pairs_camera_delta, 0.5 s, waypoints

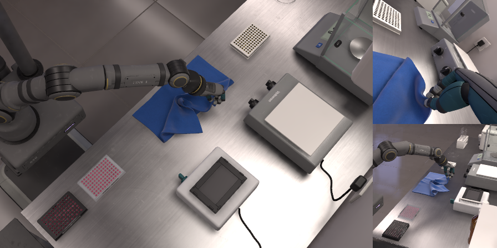R 87 -78 1491, 4 43 90, 100 -4 -3, 0, tips 13 32 105, 18 44 106, 4 44 105. Camera 2295, 1 -39 -92

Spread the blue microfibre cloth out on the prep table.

position x=-16 y=-23 z=-7 rotation rx=-11.4 ry=-2.1 rz=-6.1 thumb thumb_x=+2 thumb_y=+23 thumb_z=-10 index index_x=-1 index_y=-15 index_z=-7 middle middle_x=+0 middle_y=-6 middle_z=-3
